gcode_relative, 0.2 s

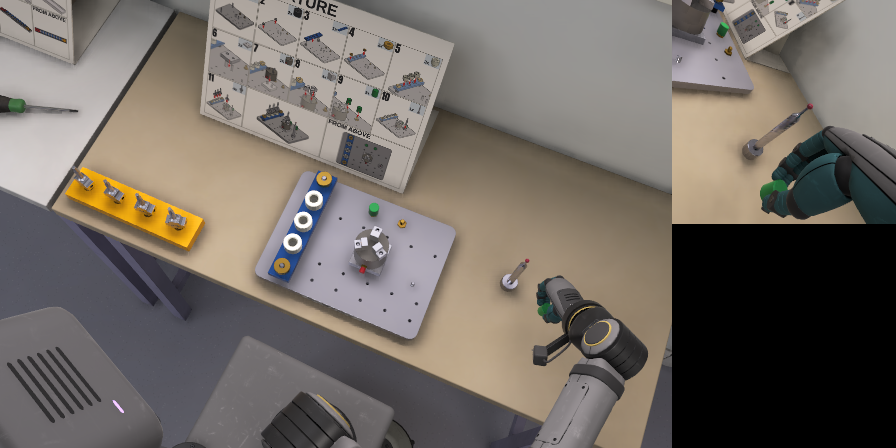R 410 -247 79, -1 0 -100, 86 50 0, 12, tips 10 27 106, 16 51 104, 6 52 107. Base. Camera 9 -63 1126, 34 16 -93, 44 -90 1

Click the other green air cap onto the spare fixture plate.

G91 G1 X-18.9 Y26.4 Z14.7 A-0.1 B-0.2 C3.6 S0.0
M100 (thumb) 0.5 2.4 -1.3
M100 (index) 0.5 1.1 -0.2
